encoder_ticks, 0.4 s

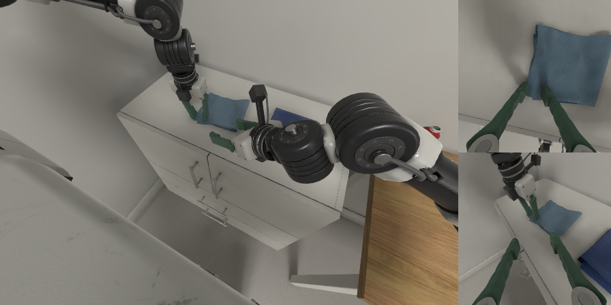R joints 103 7 -72 115 -59 -45 -75, 505 187 903, 38 72 -59, 89 -47 0, 70. L joints -34 132 60 111 -67 -1 -21, 589 350 818, 16 0 -99, 14 -99 2, 30. Torso joints 298. Camera 221 33 1277, 50 26 -83, 47 -88 0
3216,2130,1224,3354,1378,1539,1199,70,1662,3554,2731,3306,1286,2041,1810,30,298

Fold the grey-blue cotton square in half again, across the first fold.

3216,2130,1224,3354,1379,1540,1198,70,1656,3561,2730,3304,1292,2039,1817,13,298
